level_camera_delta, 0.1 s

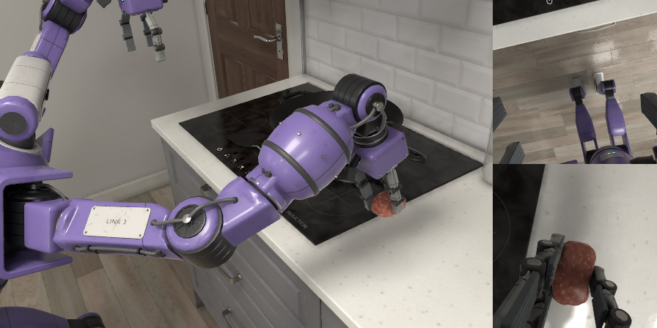R 225 558 774, 28 95 16, 49 0 -87, 36. L -264 336 1130, 0 100 0, 49 0 -87, 128. Camera 1595, -5 51 86, 100 10 0

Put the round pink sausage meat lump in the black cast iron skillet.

R494489529500497499499 L500500500
